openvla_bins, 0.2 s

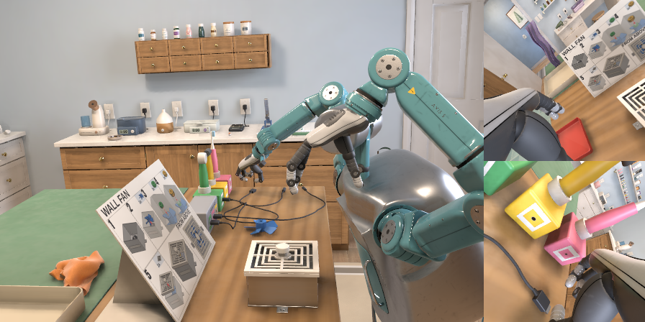R 39 84 1855, 21 83 52, -88 -7 46, 19, tips 17 23 107, 17 71 108, 6 43 74. L 152 40 847, 5 97 25, 100 -6 2, 96, tips 15 12 123, 21 -106 124, 4 -106 125. Base. Camera 580, -5 -97 -25

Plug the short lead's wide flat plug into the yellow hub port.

130 134 129 128 129 128 50 128 128 128 128 128 128 128 128 128 128 128 128 128 128 128 255 128 128 128 128 128 128 128 128 128 128 128 128
